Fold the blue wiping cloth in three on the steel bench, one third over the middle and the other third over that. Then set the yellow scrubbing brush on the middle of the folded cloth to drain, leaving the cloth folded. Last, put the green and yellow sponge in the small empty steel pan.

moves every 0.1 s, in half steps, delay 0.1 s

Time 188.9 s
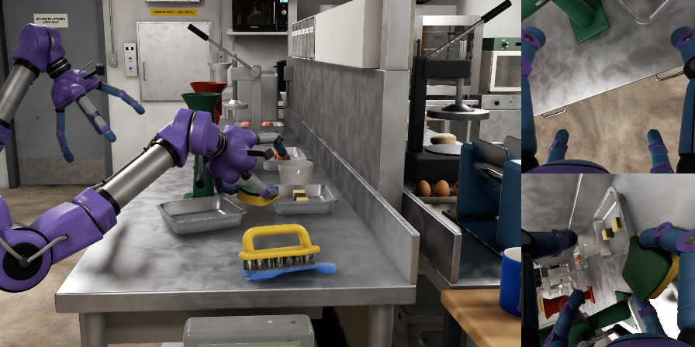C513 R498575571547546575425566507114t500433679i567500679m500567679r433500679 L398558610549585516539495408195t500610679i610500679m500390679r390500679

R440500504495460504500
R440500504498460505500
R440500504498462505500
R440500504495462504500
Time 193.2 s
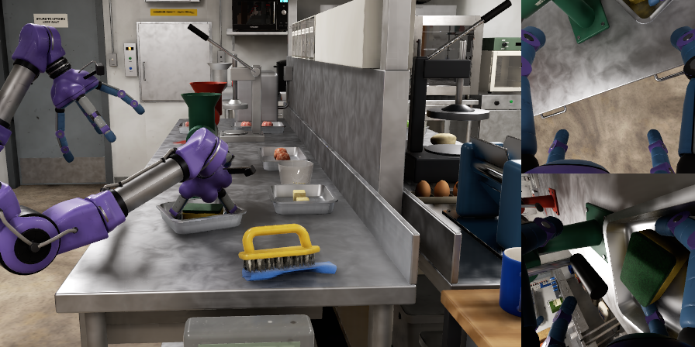C513 R464593590489553584435560453157t500413679i589501679m500590678r413500679 L398558610549585516539495408195t500610679i610500679m500390679r390500679

Ri508502499m502506500
hold
Ri507502499m502505500
Ri506502499
Rm502504499
R501508497i505502499
R502496495m502503499
R505480491i504502500
R505462487m501501500
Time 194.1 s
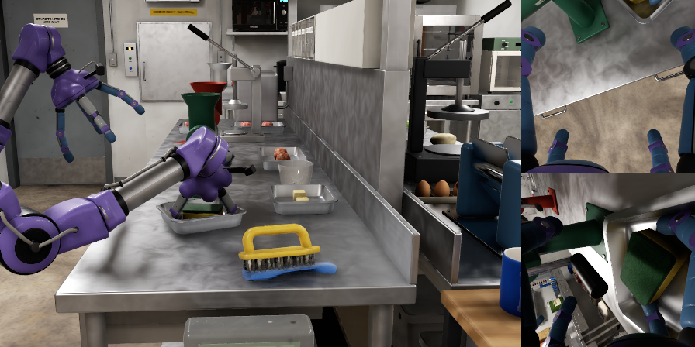C513 R464592589488554584435560453158t500413679i592501678m501592678r413500679 L398558610549585516539495408195t500610679i610500679m500390679r390500679

R503448483500502500500i497499501m499497501
R504440471497504499500i494498501m498496501
R506434457496506500500m498496500
R506430444493506499500m499497500
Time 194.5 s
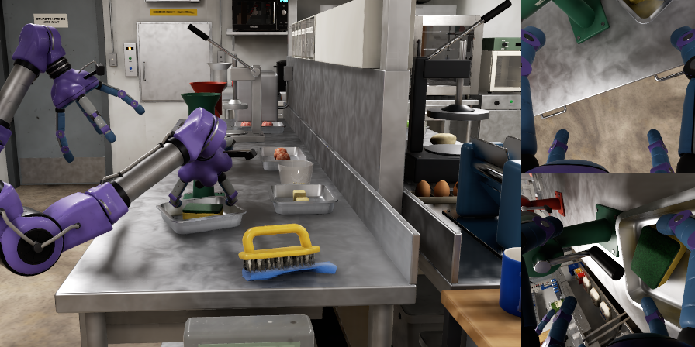C513 R465581584491555583434559454156t500413679i590500679m500589679r413500679 L398558610549585516539495408195t500610679i610500679m500390679r390500679

R507428437491506500500i498500500
R508426434489508501500
R508426434489508501500
R507430437491508500500
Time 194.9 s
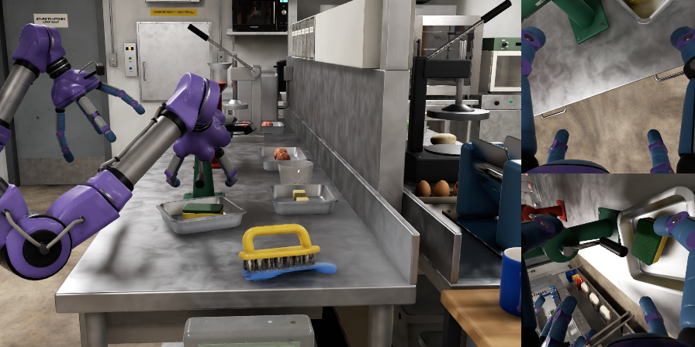C513 R467565571496560580431557454154t500413679i587500679m500587679r413500679 L398558610549585516538495408195t500610679i610500679m500390679r390500679

R509436440491506500500
R506450453494504501500
R505464469496504500500
R504482485
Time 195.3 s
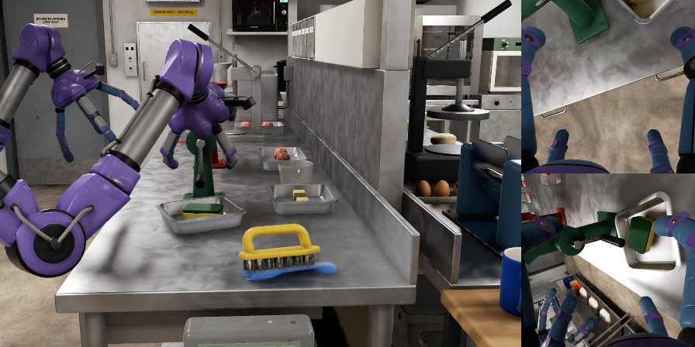C513 R468553559501564577429555455154t500413679i587500679m500587679r413500679 L398558610549585516538495408195t500610679i610500679m500390679r390500679

R502494495
hold
hold
hold
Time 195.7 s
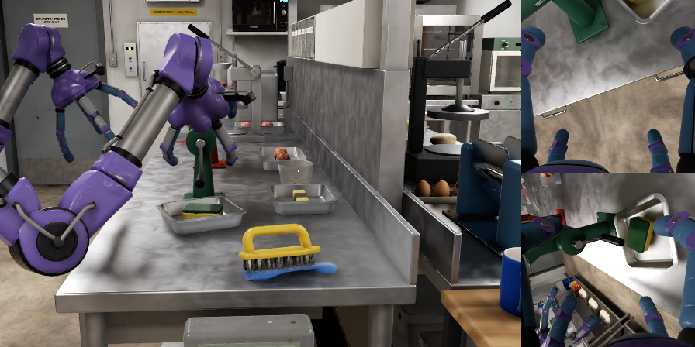C513 R468552558501564576429554455154t500413679i587500679m500587679r413500679 L398558610549585516539495408195t500610679i610500679m500390679r390500679

hold
hold
hold
hold
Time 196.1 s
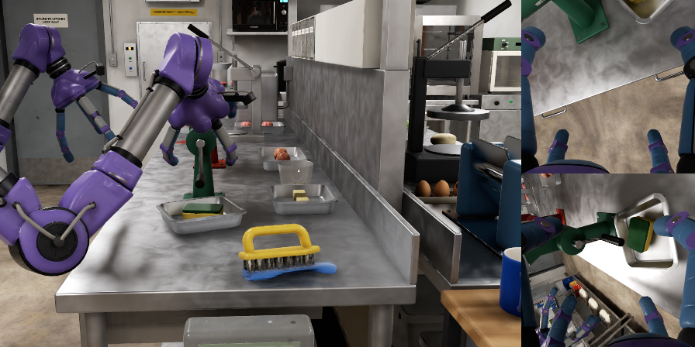C513 R468552558501564576429554455154t500413679i587500679m500587679r413500679 L398558610549585516539495408195t500610679i610500679m500390679r390500679

hold
hold
hold
hold
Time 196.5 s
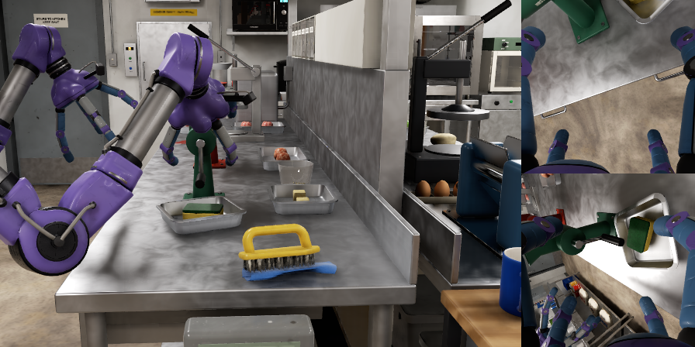C513 R468552558501564576429554455154t500413679i587500679m500587679r413500679 L398558610549585516539495408195t500610679i610500679m500390679r390500679

done
